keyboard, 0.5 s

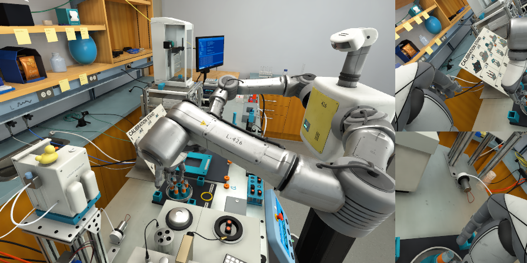R -79 629 722, 5 100 1, -80 5 -59, 15, tips 15 29 134, 17 72 136, 6 47 78, -11 43 71. L -118 381 502, -12 96 24, 44 26 -86, 104, tips 9 10 133, 25 -112 135, 6 -113 135, -11 -113 131. Base. Camera 731, 1 46 89, 100 -3 0

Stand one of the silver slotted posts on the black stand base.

R> d38 r46 w94 q7 middle 0 0 2 L> w1
